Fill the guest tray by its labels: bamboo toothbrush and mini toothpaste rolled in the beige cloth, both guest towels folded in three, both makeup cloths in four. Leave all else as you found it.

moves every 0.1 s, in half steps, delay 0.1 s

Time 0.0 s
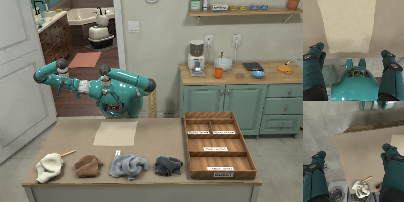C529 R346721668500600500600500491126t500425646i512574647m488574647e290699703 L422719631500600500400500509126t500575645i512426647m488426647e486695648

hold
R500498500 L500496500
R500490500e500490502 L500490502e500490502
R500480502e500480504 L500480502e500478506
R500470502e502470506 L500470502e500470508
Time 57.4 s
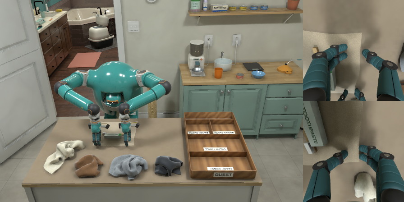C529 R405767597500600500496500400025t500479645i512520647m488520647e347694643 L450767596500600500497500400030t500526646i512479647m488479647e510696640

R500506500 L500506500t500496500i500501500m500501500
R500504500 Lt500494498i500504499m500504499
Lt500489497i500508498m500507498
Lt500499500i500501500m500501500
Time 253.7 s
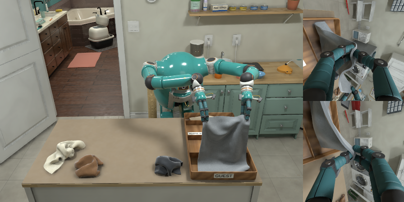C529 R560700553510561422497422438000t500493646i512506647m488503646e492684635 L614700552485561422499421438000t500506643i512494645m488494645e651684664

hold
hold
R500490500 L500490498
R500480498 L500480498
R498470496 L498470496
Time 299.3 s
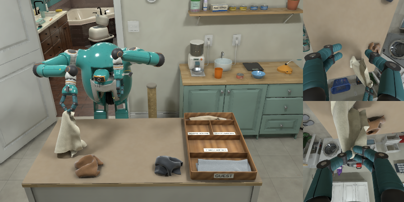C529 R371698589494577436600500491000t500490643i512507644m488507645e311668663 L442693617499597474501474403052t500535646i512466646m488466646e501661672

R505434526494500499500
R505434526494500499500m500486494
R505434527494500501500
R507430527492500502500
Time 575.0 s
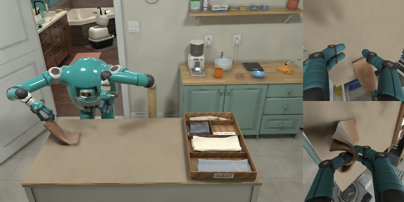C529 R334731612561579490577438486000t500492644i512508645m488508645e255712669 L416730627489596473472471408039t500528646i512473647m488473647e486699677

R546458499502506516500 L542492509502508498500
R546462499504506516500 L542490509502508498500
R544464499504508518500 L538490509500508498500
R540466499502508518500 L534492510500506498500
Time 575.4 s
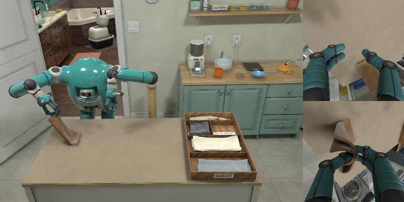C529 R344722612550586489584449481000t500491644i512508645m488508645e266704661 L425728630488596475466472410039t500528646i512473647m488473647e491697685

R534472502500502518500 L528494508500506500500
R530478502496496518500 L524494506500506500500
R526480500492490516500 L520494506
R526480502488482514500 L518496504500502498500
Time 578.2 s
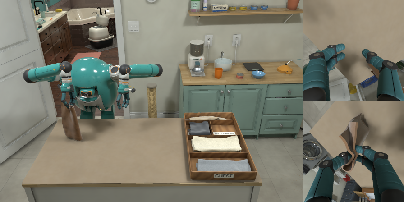C529 R364710615499595470547527584000t500491644i512508645m488507645e297677656 L442724634486596476456472415039t500528646i512473647m488473647e498691700

R500500500498494504500 L502500500
R500500500
hold
hold
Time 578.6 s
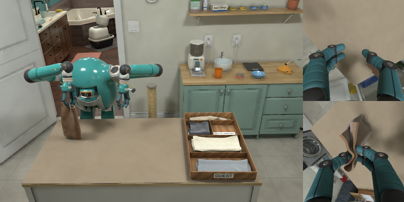C529 R364710615497595469542530586000t500491644i512508645m488507645e298676656 L442724634486596476456472415039t500528646i512473647m488473647e498691700

hold
R500494500 L500494500
R500482500e504500496 L500482500e498492496
R502464502e508496496 L500466500e498480496
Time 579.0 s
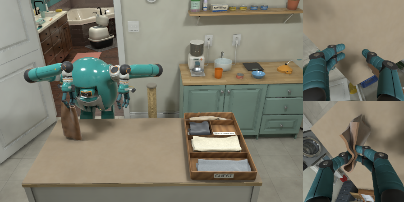C529 R364709615497595469542530586000t500491644i512508645m488507645e298676656 L442723634486596476456472415039t500528646i512473647m488473647e498691700

R500450502498500500500e510482500 L500454500498500500500e498470496
R500444502498500500500e510472504 L500444502e496468496
R500442502e510466508 L500444502e496466496
R500452502e508466510 L500452502e496466498
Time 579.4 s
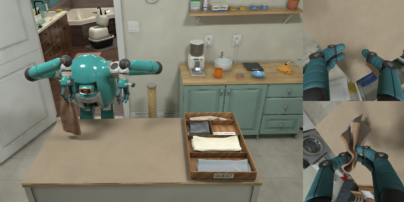C529 R364697615497595468542530585000t500491644i512508645m488507645e301671657 L442711634486596475456471415039t500528646i512473647m488473647e497684699

R500460502498500500500e506466512 L500460500498500500500e496466502
R500458502e506464514 L498458502e496464502
R500458500e508462516 L500458502e494464504
R500464500e510468518 L500464500e494468502
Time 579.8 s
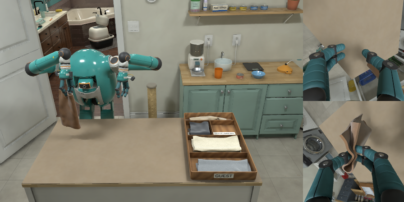C529 R364687616497594467542531585000t500491644i512508645m488507645e302662660 L442701635486596474456470415039t500528646i512473647m488473647e497676699

R500466498e510468522 L500468498e492466504
R500480496502500500500e512472524 L500478498502500500500e490468506
R500502494e512492518 L500496498504500500500e490484504
R500512494502500500500e508508506 L500510496
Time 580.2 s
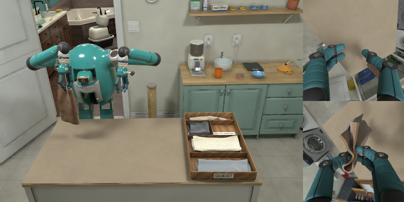C529 R364681615497595468542530585000t500491644i512508645m488507645e304657663 L442695634486596475456471415039t500528646i512473647m488473647e495670700

R500510496502500500500 L500510496502500500500
R500502500
hold
hold
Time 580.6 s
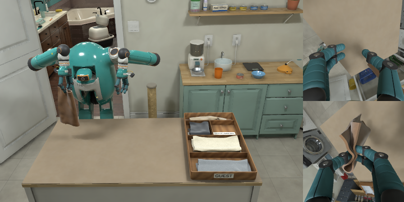C529 R364683614497595469542529586000t500491644i512508645m488507645e305659664 L442697634486596477456473415039t500528646i512473647m488473647e494671700

hold
hold
hold
hold
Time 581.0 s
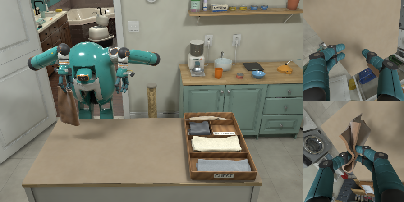C529 R364683615497595469542529586000t500491644i512508645m488507645e305659664 L442697634486596476456473415039t500528646i512473647m488473647e494671700

hold
hold
hold
hold
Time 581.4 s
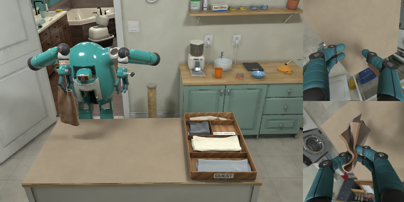C529 R364683615497595469542529586000t500491644i512508645m488507645e305659664 L442697634486596476456473415039t500528646i512473647m488473647e494670700

R500498500 B500502500
B500506501
B500510502
B501514503
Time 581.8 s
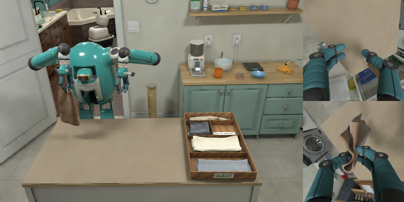C529 R366683615498595469542529586000t500491644i512508645m488507645e308659664 L444696634486596476456473414039t500528646i512473647m488473647e497670700

B501518504
B500521505
B500524506
B501527506
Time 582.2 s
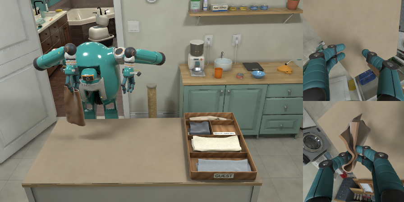C529 R376683614498595469541529586000t500491644i512508645m488507645e315659663 L454696635487596476457473414039t500528646i512473647m488473647e504670701

B501530506
B501533507
B501535508
B501536508
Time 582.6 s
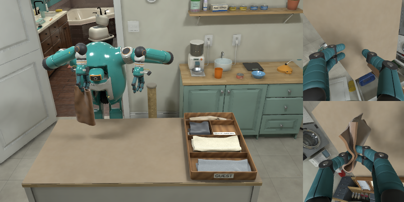C529 R395683614499595469539529587000t500491644i512508645m488507645e334659661 L472696636487596476459473413039t500528646i512473647m488473647e522670704

B501537508
B501537508
B501537508
B501538508
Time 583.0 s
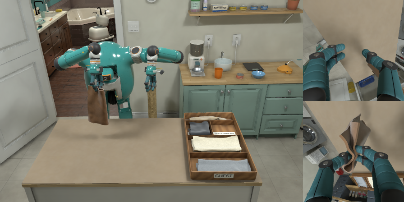C529 R415683614499595469537529588000t500491644i512508645m488507645e353658660 L492696638488596475461473412039t500528646i512473647m488473647e539670708

B501537508
B501535508
B501534507
B501532507
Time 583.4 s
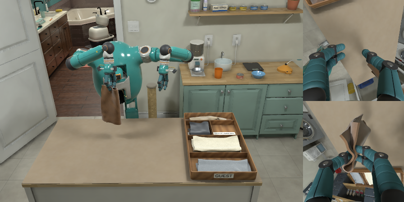C529 R434682615500595469535529589000t500492644i512508645m488507645e371658659 L510696641488596475463472411039t500528646i512473647m488473647e556670711

B501530506
B500527506
B500524505
B501520505
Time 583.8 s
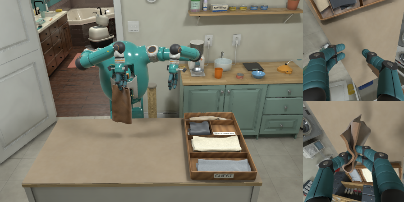C529 R448683616500595469533529590000t500492644i512508645m488507645e382658659 L523697643489596475465472410039t500528646i512473647m488473647e567670714

B501517504
B500514503
B500510502
B500506501
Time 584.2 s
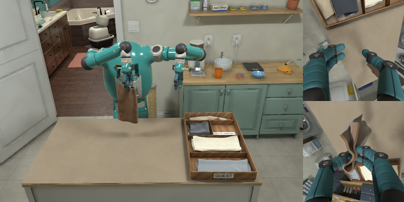C529 R457683616501595469532529590000t500492644i512508645m488507645e392658659 L532697645489596475466472410039t500528646i512473647m488473647e576670716

hold
B501502501
B503505503
B504510505
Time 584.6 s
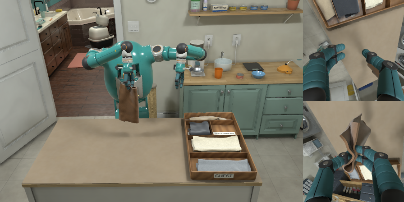C529 R458682616501595469532529590000t500492644i512508645m488507645e394658658 L533696645489596475466473410039t500528646i512473647m488473647e578670716

B505514507
B506518509
B507521510
B509524512
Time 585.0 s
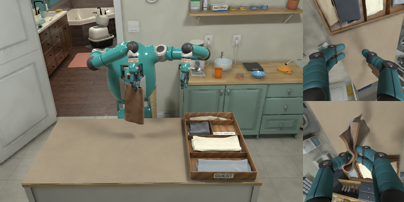C529 R469682615502595469529529591000t500492644i512508645m488507645e405658655 L544696645490596474469473409039t500528646i512473647m488473647e586670718

B510526513
B511529515
B511531516
B512533517
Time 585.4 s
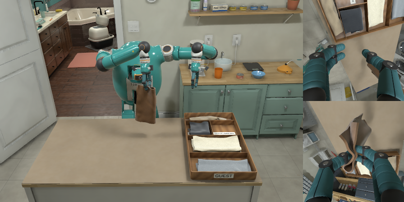C529 R489683613503595469525529592000t500492644i512508645m488507645e422658650 L562696646491596474473473408039t500528646i512473647m488473647e601670721

B513535517
B513537518
B513538519
B514538519
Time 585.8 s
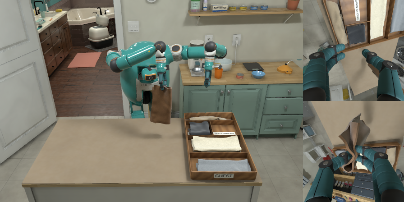C529 R510683612505595469521529593000t500492644i512508645m488507645e439658647 L582696649492596474477473407039t500528646i512473647m488473647e614670725

B514538519
B514538519
B513537519
B513537519
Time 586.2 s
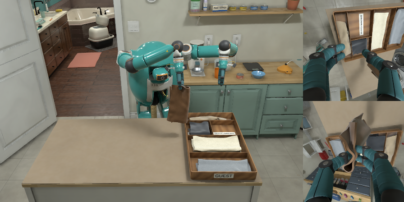C529 R539683612507595469514529595000t500492644i512508645m488507645e469658642 L608696654494596473484473405039t500528646i512473647m488473647e638670733

B513536518
B512534517
B512532516
B511530515
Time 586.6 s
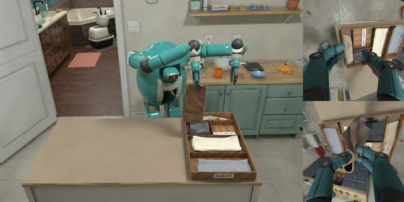C529 R563683614508595470509529595000t500492644i512508645m488507645e490658639 L629696659495596473489472405039t500528646i512473647m488473647e655670739

B510527514
B509524512
B508521511
B506518509
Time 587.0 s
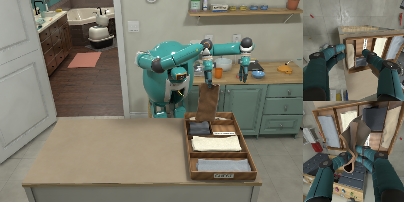C529 R578682615509595470506529595000t500492644i512508645m488507645e503658639 L643696663496596473492472404039t500528646i512473647m488473647e664670744

B505514507
B504511505
B503507504
hold
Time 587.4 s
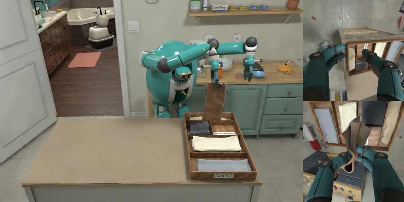C529 R587682617510595470504529595000t500492644i512508645m488507645e513658638 L651696666497596473494472404039t500528646i512473647m488473647e672670748

hold
hold
hold
hold
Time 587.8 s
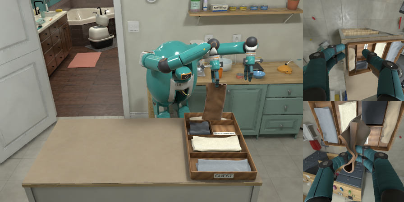C529 R586682617510595470504529595000t500492644i512508645m488507645e513658638 L650696666497596473494472404039t500528646i512473647m488473647e672670748

hold
hold
hold
hold
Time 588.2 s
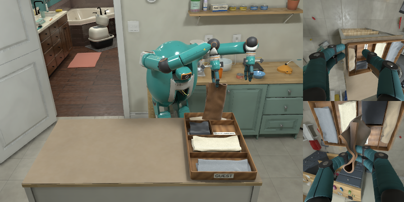C529 R587682617510595470504529596000t500492644i512508645m488507645e513658638 L651696666497596473494473404039t500528646i512473647m488473647e672670748

hold
hold
hold
hold
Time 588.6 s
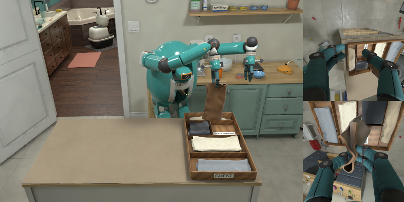C529 R587682617510595470504529596000t500492644i512508645m488507645e513658638 L651696666497596473494473404039t500528646i512473647m488473647e672670748

hold
hold
hold
hold
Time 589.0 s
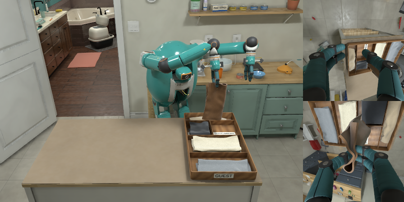C529 R587682617510595470504529596000t500492644i512508645m488507645e513658638 L651696666497596473494473404039t500528646i512473647m488473647e672670748

hold
hold
hold
hold
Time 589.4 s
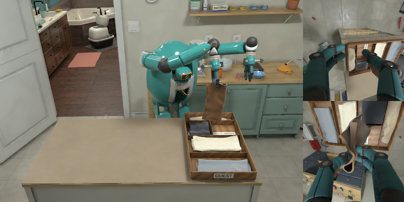C529 R587682617510595470504529596000t500492644i512508645m488507645e513658638 L651696666497596473494473404039t500528646i512473647m488473647e672670748

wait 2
R508502508
R518504514502502501500e512490507
R526504520e517480512
R530504526502502501500e520476515
R533504529503502499500e523478518
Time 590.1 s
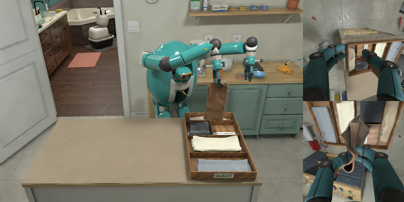C529 R591683620509595471505528596000t500492644i512508645m488507645e517655641 L651696666497596473494473404039t500528646i512473647m488473647e672671747

R533506529503502499500e527488518
R534508532503504499500e533496519
R535512535504504502500e535502519
R533510536504502502500e533500520
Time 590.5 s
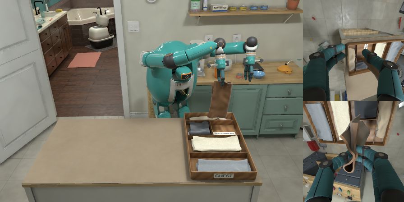C529 R598685626509596473507527596000t500492644i512508645m488507645e522654644 L651696666497596473494473404039t500528646i512473647m488473647e672670748

R530510537504502500500
R528508540503506499500
R527514544504506500500
R525514548506506501500t500520489e524492519
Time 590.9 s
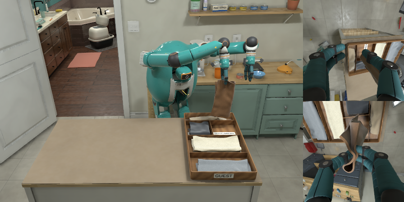C529 R604687635508597475510524597000t500492644i512508645m488507645e529654648 L651696666497596473494473404039t500528646i512473647m488473647e672670748

R525514550506508501500e526486522
R519516543504508502500m500485493
R514520534504504502500
R507532520
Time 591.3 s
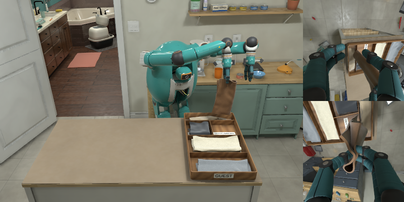C529 R610690645506597478515521597000t500492644i512508645m488507645e534653653 L651696666497596473494473404039t500528646i512473647m488473647e672670748

R502544510
R499548497
R498548488498500499500
R498544480496496498500
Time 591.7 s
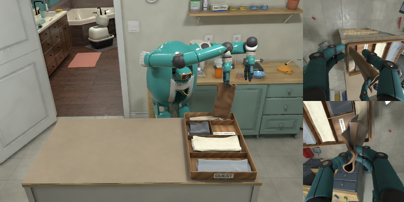C529 R610700647505598479516520597000t500492644i512508645m488507645e534659651 L651696666497596473494473404039t500528646i512473647m488473647e672670748

R497540471496494500500
R496534464494494499500
R496530459492492499500
R497526457494492499500
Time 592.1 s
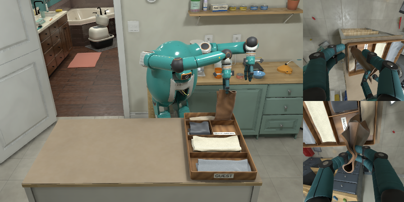C529 R610709640507597475512524596000t500492644i512508645m488507645e532664648 L651696666497596473494472404039t500528646i512473647m488473647e672670748

R496524459494494499500
R495524461494494499500
R496524459494494499500
R497522462496496500500
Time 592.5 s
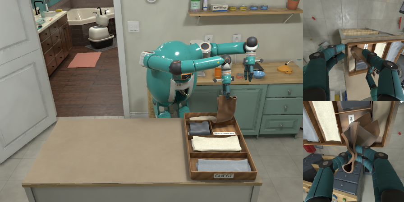C529 R609714631508596472507528596000t500492644i512508645m488507645e530667646 L651696666497596473494472404039t500528646i512473647m488473647e672670748

R495520465496496500500e493504495
R497518472
R498512480498498499500
R500508489
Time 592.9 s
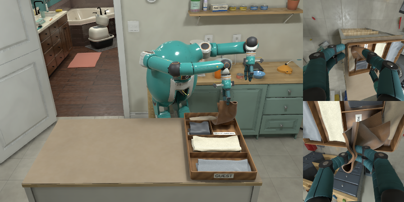C529 R608718624509595469504530595000t500492644i512508645m488507645e528668645 L651696666497596473494472404039t500528646i512473647m488473647e672670748

hold
hold
hold
R500500500
R501502494
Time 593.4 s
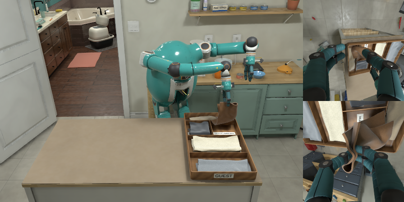C529 R608719623509595469504531595000t500492644i512508645m488507645e528669645 L651696666497596473494473404039t500528646i512473647m488473647e672670748

R499504487497498501500
R499506482
R500506480496500500500
R499508478
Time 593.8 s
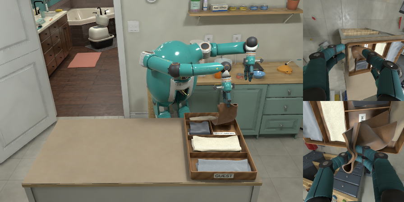C529 R608720620509594468503532595000t500492644i512508645m488507645e529669645 L651696666497596473494473404039t500528646i512473647m488473647e672670748

R499510478498498499500
R498510480498498499500
R499512482496498500500
R498514484496500500500
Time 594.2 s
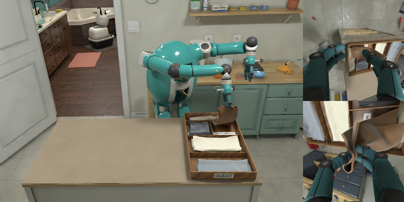C529 R608722615510594466503534594000t500492644i512508645m488507645e528671645 L651696666497596473494473404039t500528646i512473647m488473647e672670748

R498518484496500500500
R500518485
R499518487498500499500
R498514490497500501500
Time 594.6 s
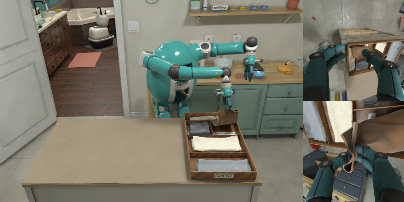C529 R608726612509593464503536593000t500491644i512508645m488507645e528673644 L651696666497596473494473404039t500528646i512473647m488473647e672670748

R499512493497500501500
R500508496
hold
hold
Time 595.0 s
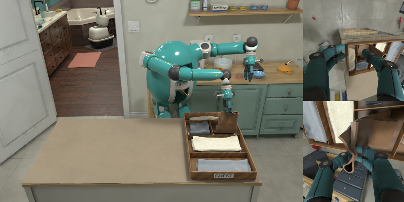C529 R607728610509592463503537593000t500491644i512508645m488507645e528674644 L651696666497596473494473404039t500528646i512473647m488473647e672670748

hold
hold
hold
hold
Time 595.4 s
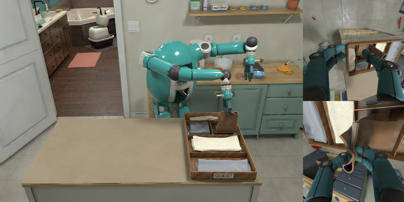C529 R607728610509592463503537593000t500491644i512508645m488507645e528674644 L651696666497596473494473404039t500528646i512473647m488473647e672670748

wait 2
R501508498
R502518496
R500528496
R499530493499500502500
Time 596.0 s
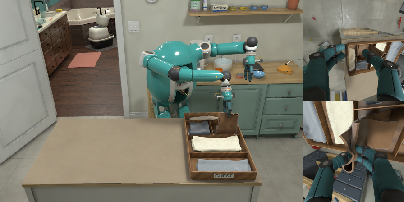C529 R607731610509592463503537593000t500491644i512508645m488507645e529675645 L651696666497596473494473404039t500528646i512473647m488473647e672670748

R499532493
R501532498499500502500
R502532505497502501500
R501530513495502502500
